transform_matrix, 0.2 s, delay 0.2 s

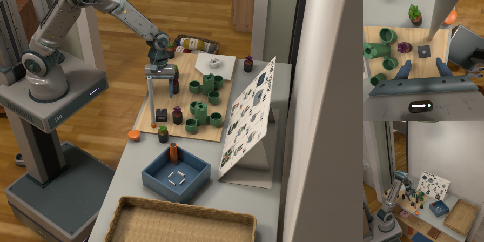R 445 238 116, 16 -19 -97, -84 -54 -3, 66. Camera 1448 -886 1399, -45 56 -69, 80 60 -3
matrix: 0.523 -0.838 0.155 0.445 -0.816 -0.545 -0.193 0.238 0.246 -0.026 -0.969 0.116; gripper: 0.066

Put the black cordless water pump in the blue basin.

matrix: 0.548 -0.818 0.171 0.445 -0.790 -0.574 -0.216 0.236 0.275 -0.016 -0.961 0.099
